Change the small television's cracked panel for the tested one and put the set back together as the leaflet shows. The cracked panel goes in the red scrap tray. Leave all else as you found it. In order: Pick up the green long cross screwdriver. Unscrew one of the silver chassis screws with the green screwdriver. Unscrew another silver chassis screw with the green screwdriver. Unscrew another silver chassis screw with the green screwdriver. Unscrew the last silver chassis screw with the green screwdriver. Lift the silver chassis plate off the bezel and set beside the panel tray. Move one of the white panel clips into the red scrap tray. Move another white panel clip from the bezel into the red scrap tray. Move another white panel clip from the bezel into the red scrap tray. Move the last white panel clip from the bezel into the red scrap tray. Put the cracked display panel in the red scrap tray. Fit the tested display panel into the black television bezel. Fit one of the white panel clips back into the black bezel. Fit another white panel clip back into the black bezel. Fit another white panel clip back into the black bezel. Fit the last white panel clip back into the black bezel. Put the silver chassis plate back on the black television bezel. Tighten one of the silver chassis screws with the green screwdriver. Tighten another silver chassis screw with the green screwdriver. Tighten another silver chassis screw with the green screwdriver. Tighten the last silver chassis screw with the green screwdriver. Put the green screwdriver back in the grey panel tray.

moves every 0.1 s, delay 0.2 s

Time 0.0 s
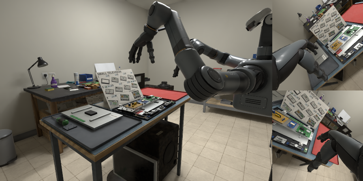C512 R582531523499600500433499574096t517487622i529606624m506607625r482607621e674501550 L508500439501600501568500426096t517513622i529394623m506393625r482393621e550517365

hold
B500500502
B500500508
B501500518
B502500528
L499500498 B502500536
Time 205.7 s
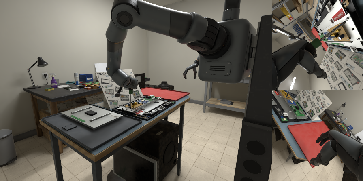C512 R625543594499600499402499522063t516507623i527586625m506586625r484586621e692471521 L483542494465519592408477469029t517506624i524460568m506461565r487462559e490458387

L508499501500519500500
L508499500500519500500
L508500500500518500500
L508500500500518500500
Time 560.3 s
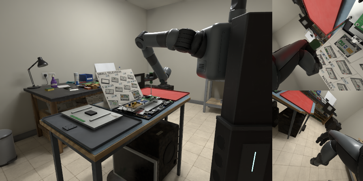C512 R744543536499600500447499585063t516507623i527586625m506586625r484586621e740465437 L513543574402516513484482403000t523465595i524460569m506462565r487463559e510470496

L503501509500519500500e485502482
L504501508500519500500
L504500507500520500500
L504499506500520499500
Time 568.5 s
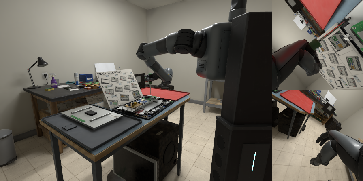C512 R744543536499600500447499585063t516507623i527586625m506586625r484586621e740465438 L513544568405516474523483404000t523465595i524460569m506462565r487463559e513488499

L504500491499481500500e523489518
L505500492499481500500e529476522
L505500492500481500500e531477521
L505500492500481500500e530483516
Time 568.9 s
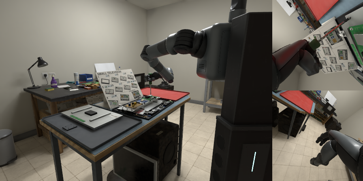C512 R744543535499600500447499585063t516507623i527586625m506586625r484586621e740465438 L514544562416516448550483415000t523465595i524460569m506462565r487463559e520488504

L505499493499481500500e530489513
L506499494499481499500e530493511
L506500494500481499500e529498509
L507499495500481500500e531502507
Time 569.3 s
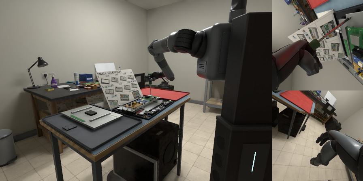C512 R744543536499600500447499585063t516507623i527586625m506586625r484586621e740465437 L518544558435515426573484433000t523465595i524460569m506462565r487463559e534480512

L507499495500481500500e534506507
L507499496500483500500e532510504
L505499498500490499500e520508502
Re500501500 Le507502501
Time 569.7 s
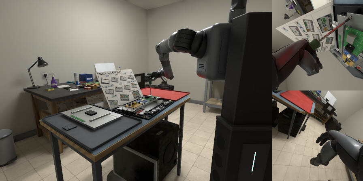C512 R744543536499600500447499585063t516507623i527586625m506586625r484586621e740465437 L521544555459515410589483457000t523465595i524460569m506462565r487463559e548481515

L499500499501499500500
hold
L500499500500500500500
hold
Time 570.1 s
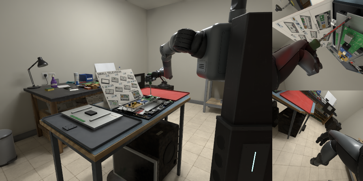C512 R744543536499600500447499585063t516507623i527586625m506586625r484586621e740465437 L523544555468515406592483466000t523465595i524460569m506462565r487463559e553483516

hold
L499496500500502500500
L497493500500505500500
L495493501501511500500
